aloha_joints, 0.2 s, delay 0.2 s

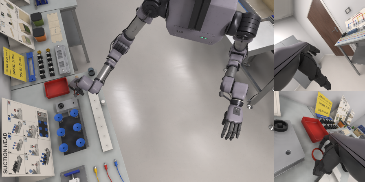R joints 6 29 68 -8 -84 105, 366 -611 34, 0 0 -100, -32 -95 0, 24, tips 15 19 108, 23 73 110, 5 45 64, -12 42 57, -28 39 52. L joints -30 12 134 -2 -37 14, 399 300 221, 50 0 -87, -87 0 -50, 96, tips 15 12 123, 26 -105 124, 5 -106 125, -16 -106 122, -40 -102 103. Torso joints 617. Base. Camera 929 -8 1306, -48 -16 -87, -33 94 1
[-0.517, 0.209, 2.333, -0.039, -0.648, 0.242, 1.00, 0.015, 0.012, 0.123, 0.026, -0.105, 0.124, 0.005, -0.106, 0.125, -0.016, -0.106, 0.122, -0.040, -0.102, 0.103, 0.098, 0.498, 1.188, -0.133, -1.465, 1.827, 0.26, 0.015, 0.019, 0.108, 0.023, 0.073, 0.110, 0.005, 0.045, 0.064, -0.012, 0.042, 0.057, -0.028, 0.039, 0.052, 0.617, 0.000, 0.000, 0.000]

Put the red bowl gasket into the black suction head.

[-0.517, 0.210, 2.333, -0.040, -0.648, 0.243, 1.00, 0.015, 0.012, 0.123, 0.026, -0.105, 0.124, 0.005, -0.106, 0.125, -0.016, -0.106, 0.122, -0.040, -0.102, 0.103, 0.100, 0.552, 1.261, -0.100, -1.373, 1.619, 0.09, 0.015, 0.024, 0.107, 0.023, 0.068, 0.108, 0.005, 0.045, 0.064, -0.012, 0.042, 0.057, -0.027, 0.039, 0.052, 0.617, 0.000, 0.000, 0.000]
